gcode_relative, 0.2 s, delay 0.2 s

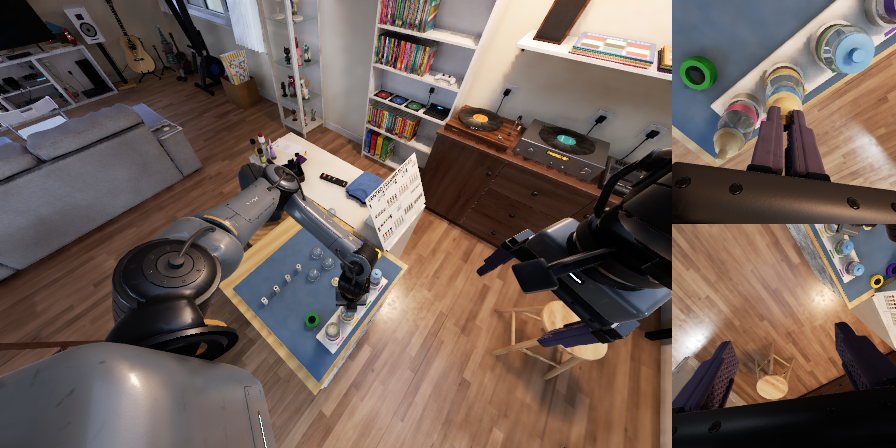R 461 47 1424, 0 0 -100, 0 100 0, 94. L 329 253 938, 0 0 -100, 92 -40 0, 10. Base. Camera 191 66 1737, 25 53 -81, 91 -42 0

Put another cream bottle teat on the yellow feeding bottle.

T2 G91 G1 X1.4 Y0.5 Z-3.0 A0.0 B0.0 C0.0 S5.8
